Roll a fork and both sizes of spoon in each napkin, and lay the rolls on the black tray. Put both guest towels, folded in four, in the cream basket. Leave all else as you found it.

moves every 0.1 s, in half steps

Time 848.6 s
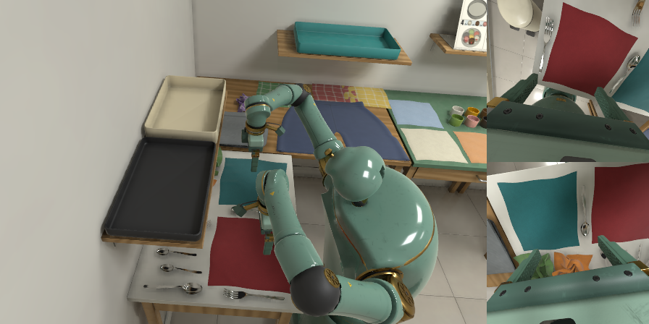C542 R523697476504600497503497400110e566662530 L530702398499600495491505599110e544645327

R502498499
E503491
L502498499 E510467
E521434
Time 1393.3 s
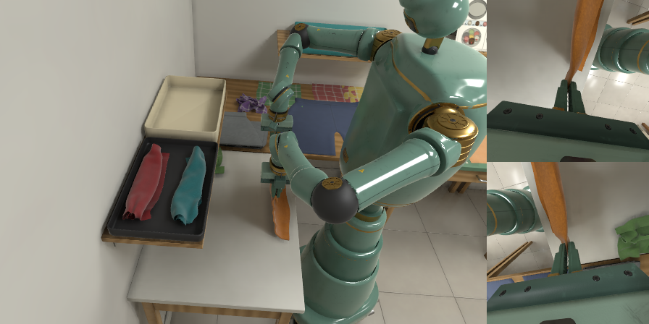C542 R542696493497599490400498507004e565618562 L540695432496600508600504499004e555620362

R470536506500500504500 L466538506
R470538504 L470540504500500504500
R470538500500500504500 L472538500
R468536498 L474540500
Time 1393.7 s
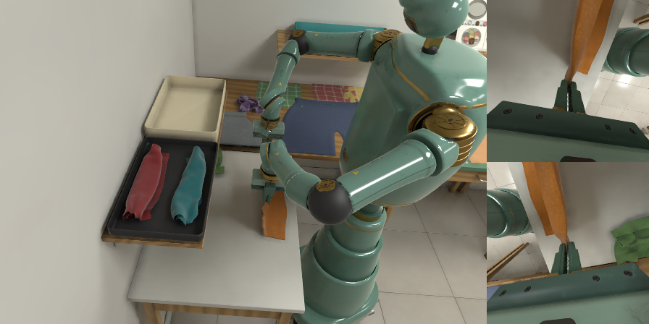C542 R535706493495599490400496507004e564622559 L532705432494599508600506499004e555625365

R468536498 L472540502500500504500
R470538500500502504500 L470540504
R472538500 L470538504500500504500
R470536502500500504500 L470538502
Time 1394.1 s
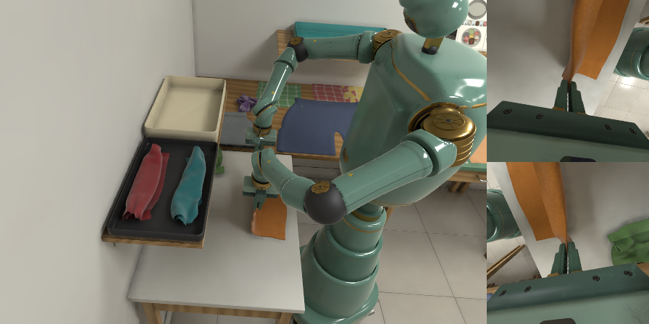C542 R528714493494599490400495507004e562627554 L526713433493599508600507499004e555631369

R468536502 L472538500500500504500
R466538504500500504500 L470540500
R470540502 L472540502
R478532501 L478530501
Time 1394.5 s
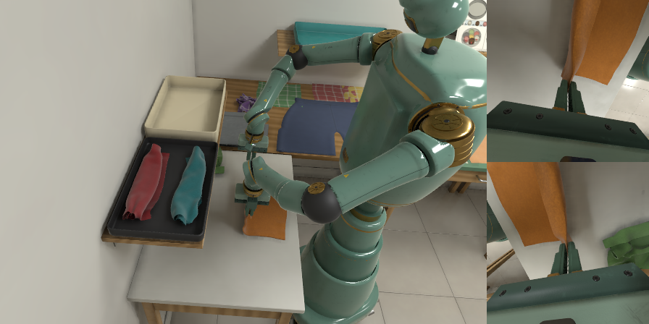C542 R521722494493599490400494507004e562632549 L520722433492599508600508499004e555636374

R488520501 L486520501500500504500
R494508502500500504500 L494510500
hold
hold
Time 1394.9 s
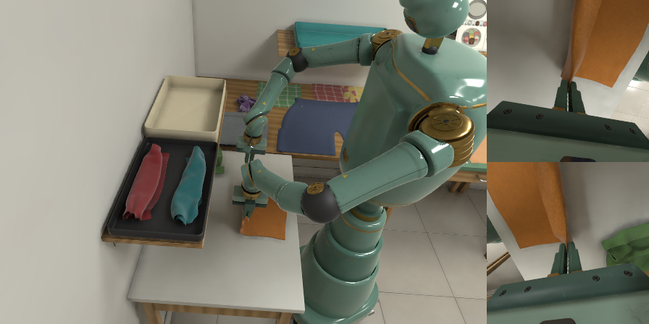C542 R520724494491599491401492507004e562634548 L519724433490599508600510499004e555638375

L500498500
hold
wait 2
R508506500500500496500 L506504500500500498500
R516512499500500494500 L512512499502500494500
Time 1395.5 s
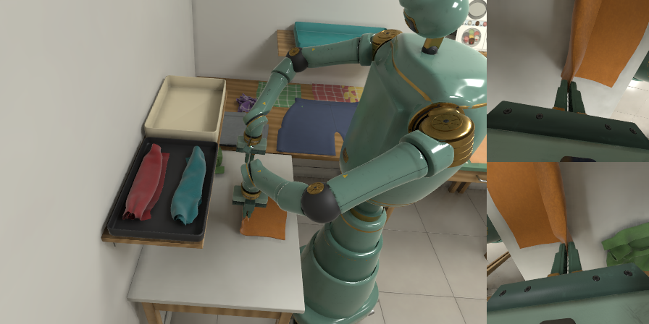C542 R521725494493599490400493507004e562635548 L519724433491599508600509499004e555638375

R526522498497500490500 L520522497501500490500
R534530498497500486500 L526528494499500486500
R538534496499498484500 L530532496499500484500
R538536496499498484500 L528532496499502484500
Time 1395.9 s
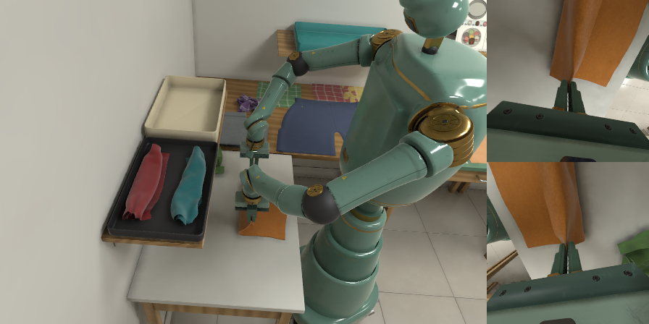C542 R527731493502599489400503507004e563638546 L523730432501600509600500499004e556642377

R538532496499500484500 L530530496499502486500
R540528498501500486500 L534526498497500488500
R538524498501500488500 L536522498497500488500
R536522498501498490500 L536520498497500488500
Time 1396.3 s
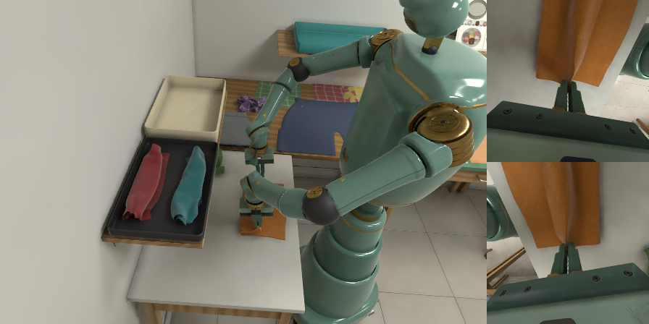C542 R534737493511599490401512506004e564643544 L529736432509599507600491498004e558645379

R534520498501498490500 L534520498499502488500
R536520498501500490500 L532522500499502490500
R532516498499500490500 L530520500497500490500
R528512498499500490500 L528516498498500492500
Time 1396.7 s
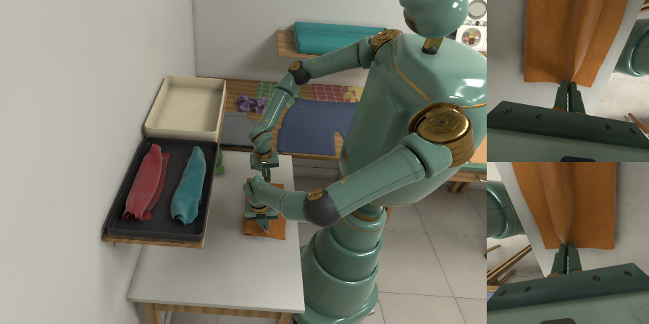C542 R542742492519598490402520506004e565645543 L537741432518598506598483498004e559649381

R528512498500500492500 L528514498500500492500
R530512498500500492500 L528512498500500492500
R526510498500500492500 L526510496500500492500
R524510499500500492500 L526510496500502492500
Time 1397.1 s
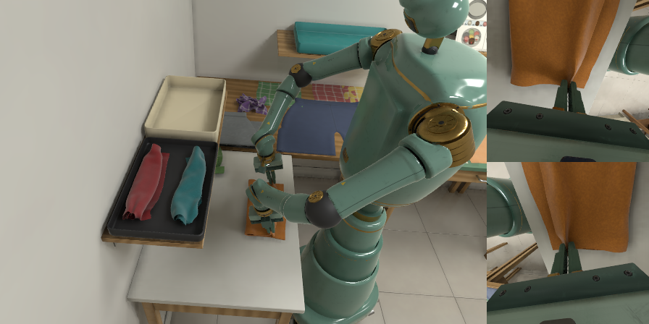C542 R547744492525596490403525506004e567648542 L542743431523597506597477498004e560651381

R520510499500498494500 L520508497500500494500
R514506499 L512504497500500496500
R506502500500500498500 L506500498
hold
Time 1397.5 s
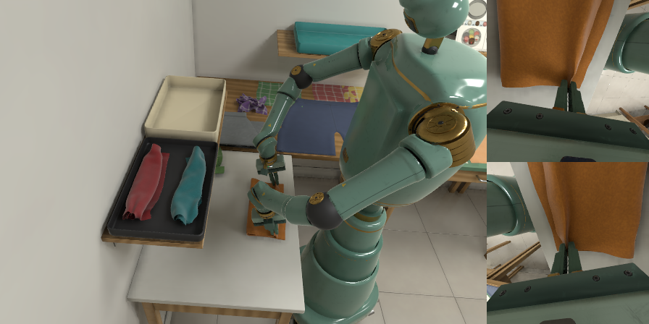C542 R550746492528596490404528505004e567649542 L545745431526596505597474497004e561652381

hold
hold
R504498502500500500536 L504498500500500500536
R506498502 L508496501
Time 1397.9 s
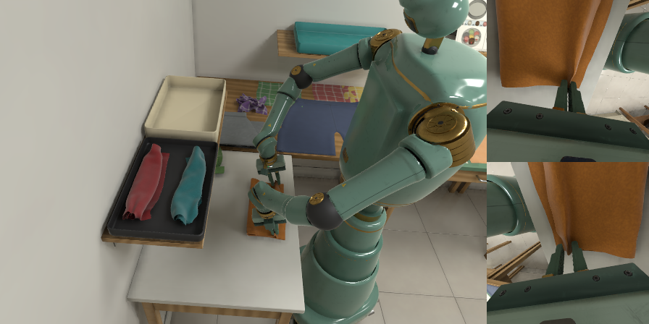C542 R551746492528596490404528505016e567649542 L545745431526596505597474497004e561652381

R508496501 L510496501
R510496499 L510498499
R512496499 L512498499
R512496501 L512494501
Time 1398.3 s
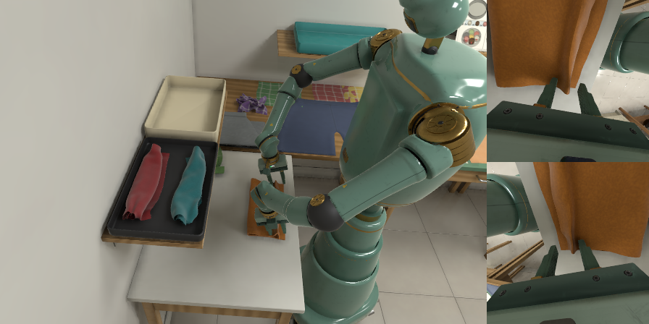C542 R553745492528595490404528505040e568648544 L548744431526596505597474497040e561651379

R508488503502500504500 L510486497500500502500
R506480506500500506500 L507478492500500506500
R508470507501500510500 L507470486501498510500e496472464
R509464511501502510500 L507468484501500510500
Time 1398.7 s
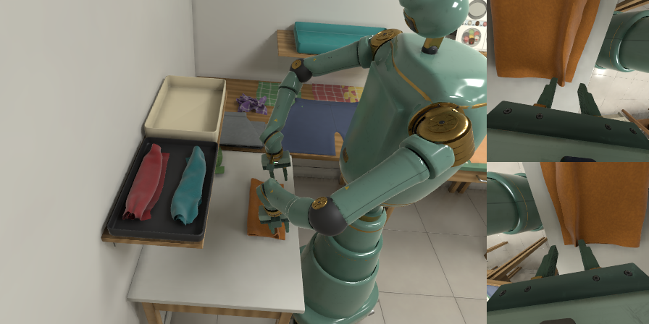C542 R554740493522597490403523506040e568645548 L549739429520598506598480498040e561648374

R505468512501502510500 L503470486501500510500
R505478510500500508500 L503478490500500508500
R502486504 L502486494
hold
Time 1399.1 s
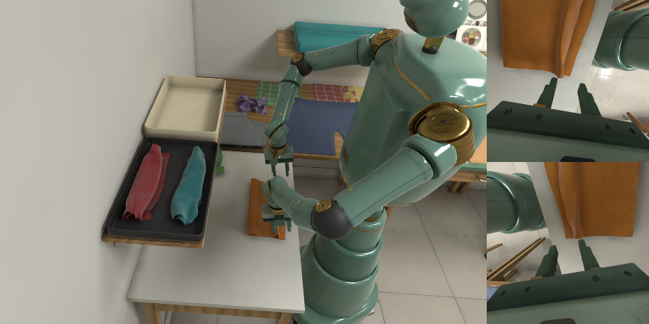C542 R555736495518598491402518506040e568641553 L550735427516599506599484498040e561644369

hold
hold
R498500496500506500522 L500498498
R494498492502514502500 L500494492500500502500
R487498485504522502500 L497492486498500504500
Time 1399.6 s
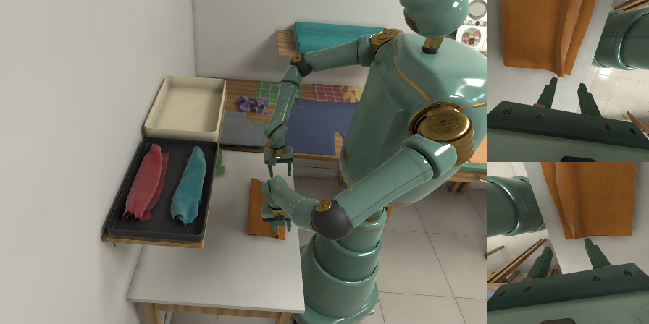C542 R554736494517598490402518511062e568642553 L550735426516599506599484498040e561644368

R485498479506528502500 L495492482496500506500
R485498477508532503500 L493492480496500506500
R484494475508534503500 L493490480498500506500
R482494475506534504500 L495490482498500506500
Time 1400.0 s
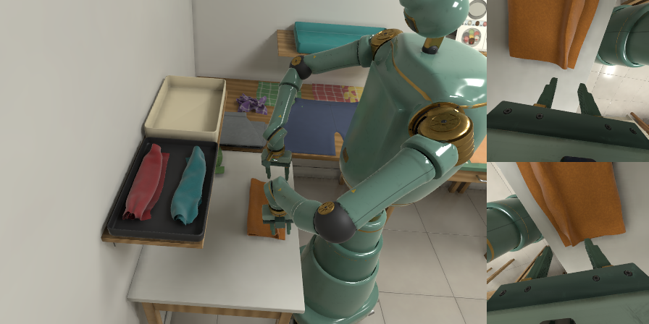C542 R551736490514599492406516531062e567643549 L548733423512599504599488498040e562642365

R480494475506534504500 L495490480496500506500
R481494477506534504500 L495490480496500506500
R483496477506534504500 L495490482498498506500
R485498477506534504500 L495490482498500506500
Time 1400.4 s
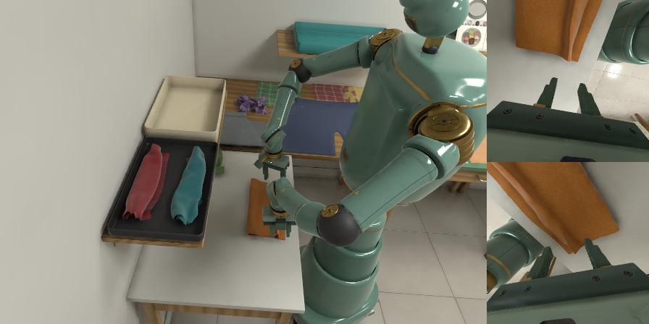C542 R546734485509599494418511557062e566645545 L547731418507600502600493498040e563640361

R484502475506534504500 L493492482498500504500
R484508475504534504500 L491492483498500504500
R484512473504534504500 L491492485500500504500
R484510475504534504500 L491492485500500504500
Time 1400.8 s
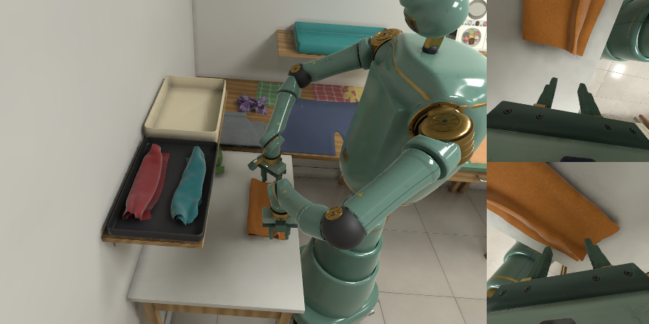C542 R543736479506600496435507576062e566647539 L545729415503600501600497498040e564638358

R486508473502534506500 L491492483500500504500
R486506473502534506500 L491492485500500504500
R486506475504534504500 L491492485500500504500
R484506475504534504500 L491492483500500504500
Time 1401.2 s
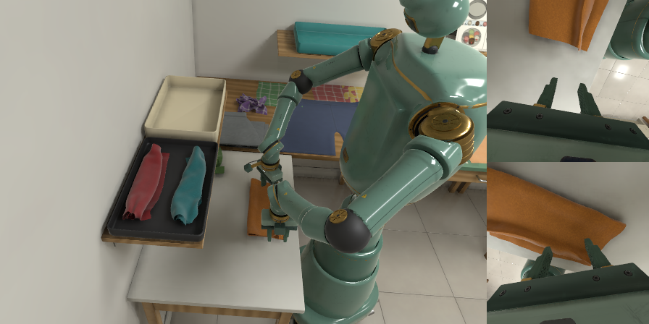C542 R540738474502600497454504589062e566650533 L544728412501600502600499498040e565637355

R482508473504534504500 L491492483500500504500
R484510473502534504500 L491492483500500504500
R484510473502534506500 L491492483500500504500
R484510475504534506500 L493492484500500504500
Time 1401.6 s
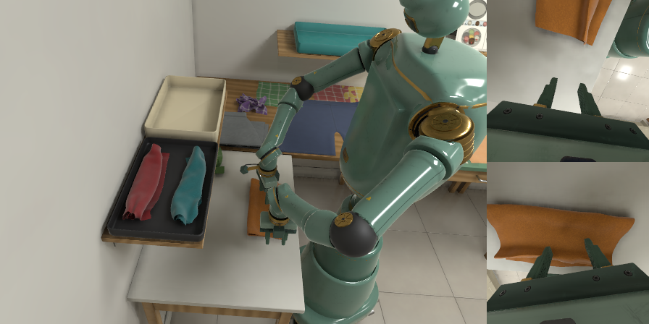C542 R536740468499600500481500598062e567653526 L541726408497600502600503498040e567635352

R486510475504534504500 L493494484500500504500
R489512479502528504500 L493494486500500504500
R491514485502522504500 L493496490
R496520494500518504500 L496496494
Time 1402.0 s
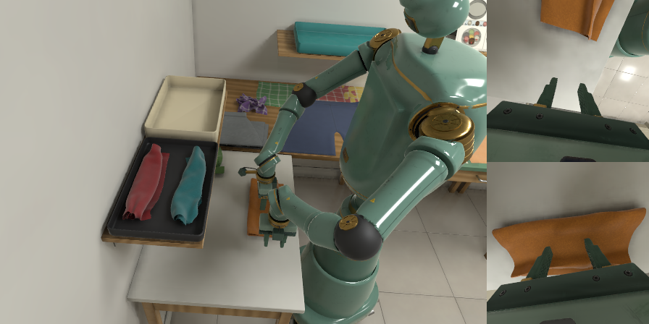C542 R533743464497600503502497600062e568655519 L540725405495600502600505498040e568634350

R502524500500512504500 L498498496
R502520500500508502500
R502512498500504502500
hold
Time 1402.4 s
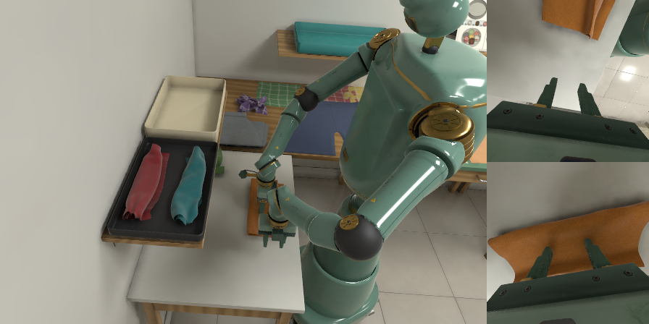C542 R533747464496600503509497600062e570657516 L539725404495600502600505498040e568634350

hold
R500500500500502500500
R500500500
hold
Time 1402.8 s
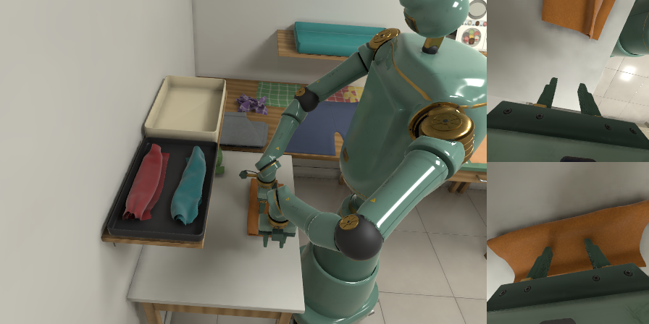C542 R533747464495600503510497599062e570658516 L540725404495600502600505498040e568634350

hold
R502502500
R502506500
R502512498
R502514498
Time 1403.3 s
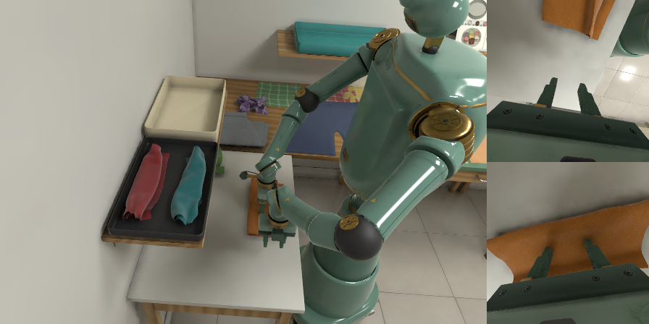C542 R534749464495600504510497599062e571658515 L540725404495600502600505498040e568634350

R502512498
R502508498498498500500
R502508498
hold
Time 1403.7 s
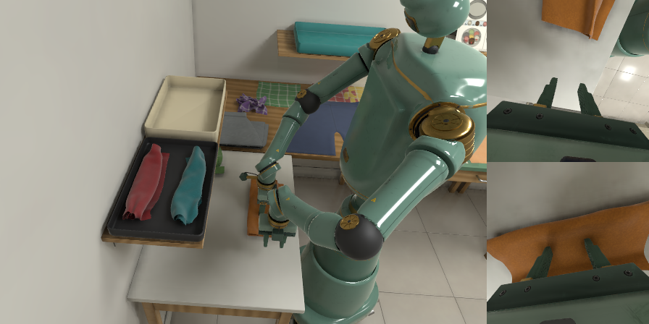C542 R534749463495600503510498600062e571659515 L540725404495600502600505498040e568634350

R502508498500500500500
hold
R502508498500500500493
hold
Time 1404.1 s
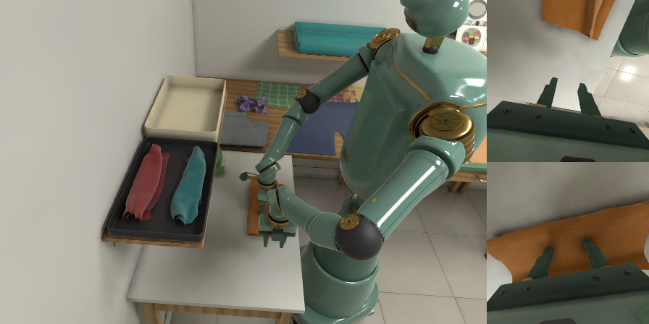C542 R534749463495600503510497599055e571659514 L540725404495600502600505498040e568634350

hold
R502508502500500500493
hold
R502508502500500500497
